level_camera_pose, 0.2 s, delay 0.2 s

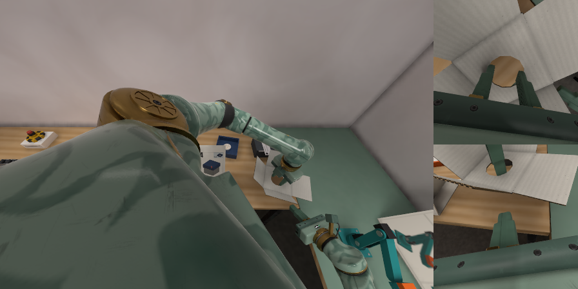R 311 621 168, -26 50 83, 95 0 30, 0. L 275 598 290, 0 100 1, 47 1 -88, 37. Base. Head 63 51. Camera 1527, 0 78 63, 100 0 0
R578655292474550583595500530000 L569650322500600501547501412037 B500500500 E500500

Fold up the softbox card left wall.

R578659292474550583595500530000 L569650323500600501464501407046
